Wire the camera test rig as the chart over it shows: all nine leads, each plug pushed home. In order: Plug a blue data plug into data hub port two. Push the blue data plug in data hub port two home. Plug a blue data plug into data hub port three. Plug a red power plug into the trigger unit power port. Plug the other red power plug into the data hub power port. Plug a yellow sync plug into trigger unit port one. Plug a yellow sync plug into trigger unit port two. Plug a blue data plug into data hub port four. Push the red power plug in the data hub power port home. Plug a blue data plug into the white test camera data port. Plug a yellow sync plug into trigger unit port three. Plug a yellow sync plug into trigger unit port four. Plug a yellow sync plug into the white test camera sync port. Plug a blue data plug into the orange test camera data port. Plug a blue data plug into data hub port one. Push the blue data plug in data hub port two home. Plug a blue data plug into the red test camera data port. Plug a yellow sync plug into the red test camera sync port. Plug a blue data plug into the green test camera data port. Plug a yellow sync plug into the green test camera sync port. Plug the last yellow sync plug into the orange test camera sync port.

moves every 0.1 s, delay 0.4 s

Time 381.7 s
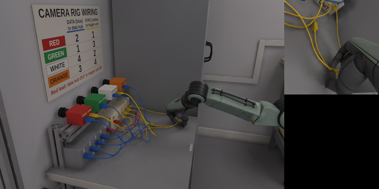C521 R543629483521595524440493580000t522543629i525569631m508554576r486551568e636593436

Ri499500500
Ri500499500
hold
hold
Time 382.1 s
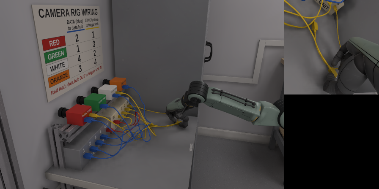C521 R543629483521595524440493580011t523535630i524578630m508552588r486548578e636593436

R501499502
R502498503
hold
hold
hold
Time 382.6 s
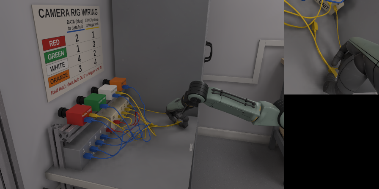C521 R543629483521595524440493580011t523535629i523578630m508553589r487549580e636593436

Rt500503500i500497500
Rt500504500i501495500
hold
Rt500503500i501495500
Ri500495500
Ri500495500
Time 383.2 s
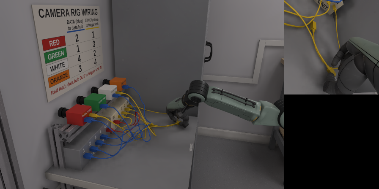C521 R543628484521595524440493580010t523536629i523577630m508553589r487549580e636593436

Rt499502500i500495500
Rt500503500i501495500
Rt500500499i500499499
Rt501503498i501498498m500500499r500500498
